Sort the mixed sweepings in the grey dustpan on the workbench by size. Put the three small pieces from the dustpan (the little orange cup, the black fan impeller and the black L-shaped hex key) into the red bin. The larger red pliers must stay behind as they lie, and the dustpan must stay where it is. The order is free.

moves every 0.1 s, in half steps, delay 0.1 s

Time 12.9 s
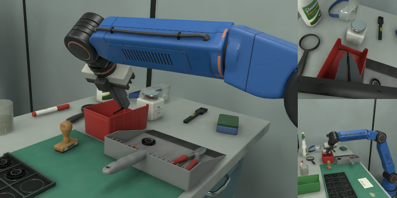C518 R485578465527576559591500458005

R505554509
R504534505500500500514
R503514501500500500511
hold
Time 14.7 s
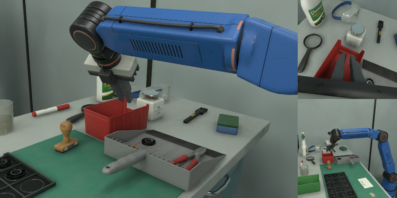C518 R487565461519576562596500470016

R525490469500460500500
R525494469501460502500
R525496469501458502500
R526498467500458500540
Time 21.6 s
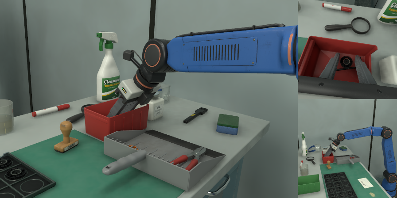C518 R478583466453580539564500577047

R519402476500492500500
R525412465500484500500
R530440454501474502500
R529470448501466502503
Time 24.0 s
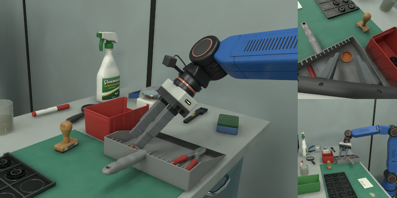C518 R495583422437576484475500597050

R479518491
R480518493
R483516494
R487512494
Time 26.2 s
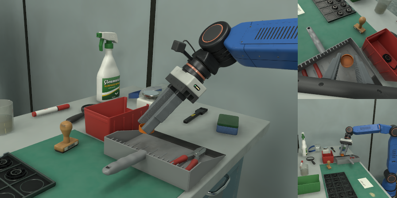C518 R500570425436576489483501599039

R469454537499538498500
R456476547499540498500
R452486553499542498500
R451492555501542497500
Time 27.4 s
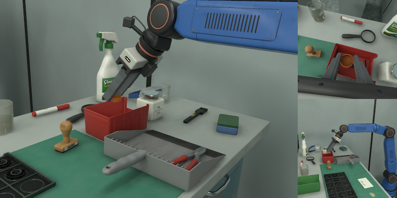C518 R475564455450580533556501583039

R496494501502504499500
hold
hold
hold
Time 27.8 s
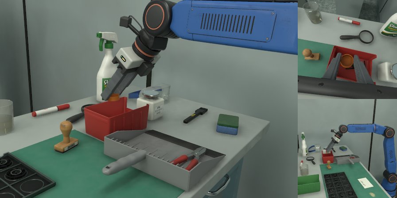C518 R475564455451580535557500582039

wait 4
R500514500
R494534502
R491558505
R489570504
R490576506
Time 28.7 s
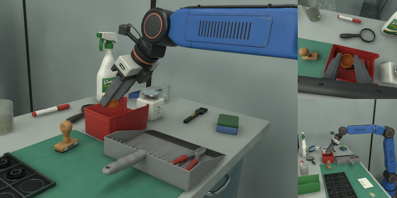C518 R474573456451580535557500582039

R490572506
R493554505
R494534502500500500514
R497512499500500500508
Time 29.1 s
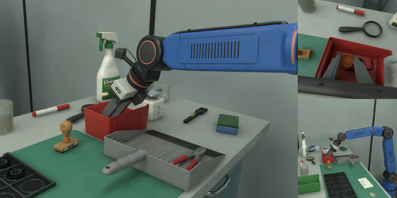C518 R472586458451580535557500582039

hold
hold
hold
hold
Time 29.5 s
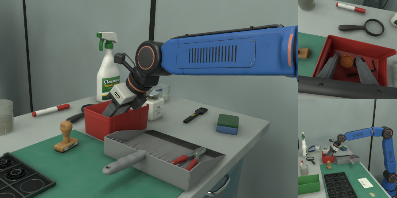C518 R471588458451580534557500582047

hold
hold
R504476494
R508454493
R511422489
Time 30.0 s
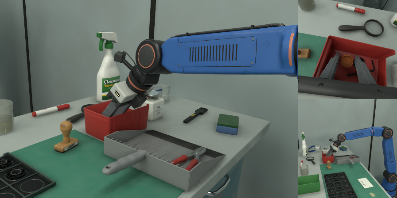C518 R472584457451580534557500582047

R513404489
R520392484
R525392482500500500540
R535400474500500500540
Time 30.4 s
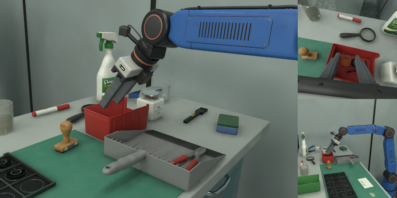C518 R476564455451580534557500582047

R542414469500500500540
R538440470501500502540
R527462477501500502540
R516482485500500500540
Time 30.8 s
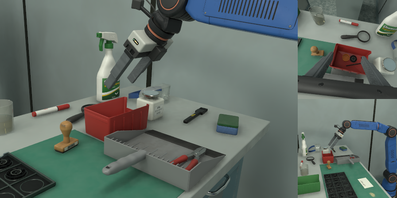C518 R483552449450579535557500582087

R506490493499500498540
R501496497500500500540
R499498498500500500511
hold
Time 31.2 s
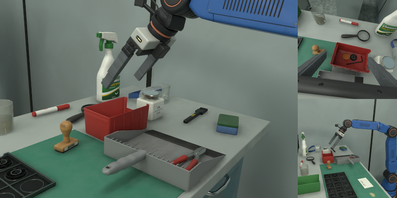C518 R484551449450580535557500582127

hold
hold
hold
hold
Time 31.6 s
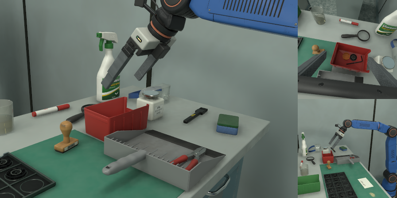C518 R484551449450580534557500582128

hold
hold
hold
hold
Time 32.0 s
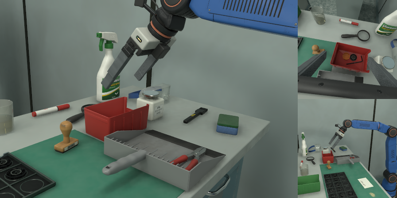C518 R484551449450580534557500582128

done
